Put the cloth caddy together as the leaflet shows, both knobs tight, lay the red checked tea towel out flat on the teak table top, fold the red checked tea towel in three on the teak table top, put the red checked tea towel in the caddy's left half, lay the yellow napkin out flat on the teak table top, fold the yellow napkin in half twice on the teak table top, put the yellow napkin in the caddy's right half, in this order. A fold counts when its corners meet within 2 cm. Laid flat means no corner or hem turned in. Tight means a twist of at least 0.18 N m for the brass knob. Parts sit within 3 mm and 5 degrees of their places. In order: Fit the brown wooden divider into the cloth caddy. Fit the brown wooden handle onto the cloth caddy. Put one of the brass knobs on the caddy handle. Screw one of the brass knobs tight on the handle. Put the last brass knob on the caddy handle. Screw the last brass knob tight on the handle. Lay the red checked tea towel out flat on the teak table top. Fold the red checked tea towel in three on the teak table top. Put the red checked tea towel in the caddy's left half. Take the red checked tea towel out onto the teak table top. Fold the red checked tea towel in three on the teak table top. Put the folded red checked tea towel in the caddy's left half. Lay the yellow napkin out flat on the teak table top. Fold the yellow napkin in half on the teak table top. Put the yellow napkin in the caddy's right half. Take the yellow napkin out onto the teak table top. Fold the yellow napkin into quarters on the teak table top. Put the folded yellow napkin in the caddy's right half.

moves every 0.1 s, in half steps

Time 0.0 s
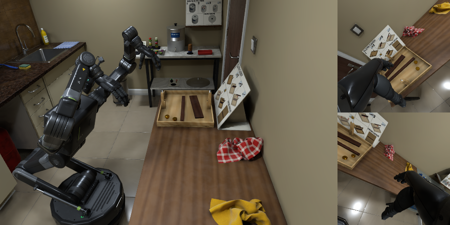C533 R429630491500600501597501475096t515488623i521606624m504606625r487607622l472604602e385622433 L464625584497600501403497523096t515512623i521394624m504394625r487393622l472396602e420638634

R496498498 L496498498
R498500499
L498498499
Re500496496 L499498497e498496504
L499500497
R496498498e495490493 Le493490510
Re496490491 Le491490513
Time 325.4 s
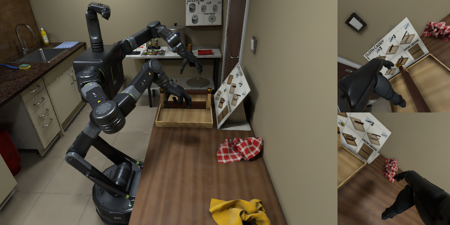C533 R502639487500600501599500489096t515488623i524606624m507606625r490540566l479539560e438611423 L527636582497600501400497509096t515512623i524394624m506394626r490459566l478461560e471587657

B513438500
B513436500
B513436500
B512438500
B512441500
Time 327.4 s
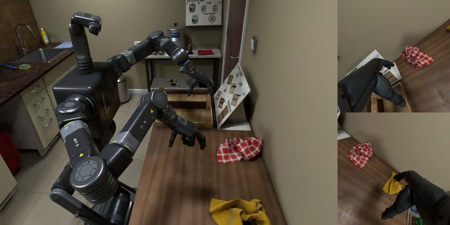C533 R508639417500600501599500489096t515488623i524606624m507606625r490540566l479539560e444611354 L533636511497600501400497509096t515512623i524394624m506394626r490459566l478461560e477587588

hold
hold
hold
hold
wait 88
R507504508500496500500t500501501i500499501m500499500 L499500502500504500500t500499500i500501500m500501499
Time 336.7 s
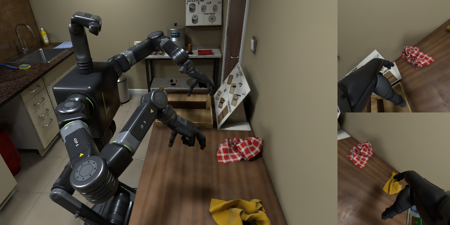C533 R509639417500600501599500489096t515488623i524606624m507606625r490540566l479539560e445611354 L533636512497600501400497509096t515512623i524394624m506394626r490459566l478461560e477587588

R518510518500492500500t500504501i500496501m500497500 L502502505500508500500t500497501i500503501m500502500
R529518531500486500500t500507502m500499500 L504506509500512500500m500502500
R539524538500482500500t500514503i500496501m500496500r500500498l500501498 L507508513500516500500t500496501i500504501m500503500
R547532545500478500500t500504501i500500499m500496500r500501500l500501500 L510512512500522500500t500494501m500502500
R550538546500476500500t501502500m500495500r500500501 L511514510500524500500t500490502i499504501m500504500r500500498l500500498
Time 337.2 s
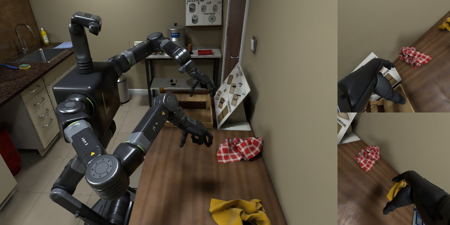C533 R518646426499600501600501504086t514497625i523596627m507601625r490540565l479539559e451614358 L535639514497600502403497523092t515506625i524400626m506398625r490459566l478461560e476590590

R548544546501474498500m500495500r500500501l500500501 L510518507500524500500t500497500i500503500m500504500r500501500l501500500
R547544545501474498500t500502499i501501498m500493500 L510520507498524499500t500496501
R544544545501474498500t500506499i501497498m500495500 L511522506498524499500t500487502i500506501m500507501r500500498l500500499
R547544545499474497500t500507499m500495500 L512524504500524500500t500498499i500501499m500504500r500500501l500500501
R547548545499474497500t500503500i500493499m500495500 L512528504500524500500i500502499m500505500
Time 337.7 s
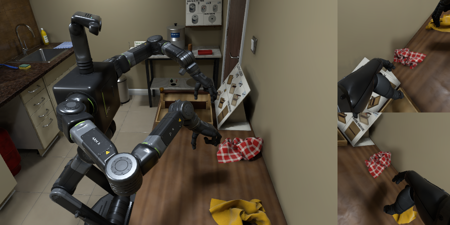C533 R530657438499600501596500526075t515503625i524592625m507593625r490540566l479539560e460620366 L539644515497600502410497543076t515496626i524406626m506405626r490460565l479461559e475594593

R548548543501474498500t500504500i500496500m500493500 L512530502501522498500m500504500l500500501
R546548542500476500500t500504500i500495500m500495500e532518539 L513530500501522498500t500499499i500504500m500504500
R546548542500476500500t500506500i500495500m500493500 L515530497500524500500t500494501r500499499l500500499
R544548541501474498500t500503500 L517532498498524499500t501483500i499509500m500507499r500500497l500500498
R540552539501474498500t500505500i500495500m500495500 L517534498498524499500t500496500i500504500m500504500r500499500l501500500
